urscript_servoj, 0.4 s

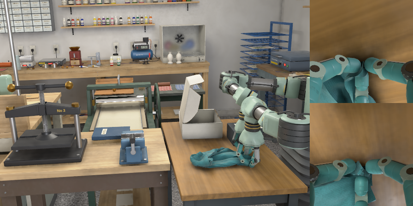R joints 95 24 -93 119 -118 100 106, 396 -44 15, 0 6 -100, -74 67 4, 16, tips 0 -17 144, 13 7 143, -13 8 143. L joints 94 26 -92 117 -120 103 159, 411 57 12, 0 -5 -100, -17 98 -5, 6, tips 0 13 142, 9 -4 141, -9 -4 141. Torso joints 267. Base. Camera 860 1265 622, -6 -96 -27, -100 7 -3
servoj([1.6633, 0.4175, -1.6274, 2.0794, -2.0568, 1.7480, 1.8527]) # right
rq_move(227) # right
set_thumb([0.000, -0.017, 0.144]) # right
set_index([0.013, 0.007, 0.143]) # right
set_middle([-0.013, 0.008, 0.143]) # right
servoj([1.6348, 0.4481, -1.6036, 2.0422, -2.0883, 1.7950, 2.7783]) # left
rq_move(244) # left
set_thumb([0.000, 0.013, 0.142]) # left
set_index([0.009, -0.004, 0.141]) # left
set_middle([-0.009, -0.004, 0.141]) # left
set_torso([0.267])
set_base([0.000, 0.000, 0.0000])

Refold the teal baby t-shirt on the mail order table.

servoj([1.6579, 0.4146, -1.6328, 2.0752, -2.0620, 1.7461, 1.8518]) # right
rq_move(236) # right
set_thumb([0.000, -0.015, 0.145]) # right
set_index([0.012, 0.007, 0.143]) # right
set_middle([-0.011, 0.006, 0.144]) # right
servoj([1.6315, 0.4477, -1.6049, 2.0399, -2.0904, 1.7927, 2.7777]) # left
rq_move(185) # left
set_thumb([0.000, 0.028, 0.147]) # left
set_index([0.021, -0.012, 0.147]) # left
set_middle([-0.027, -0.016, 0.148]) # left
set_base([0.000, 0.000, -0.0002])
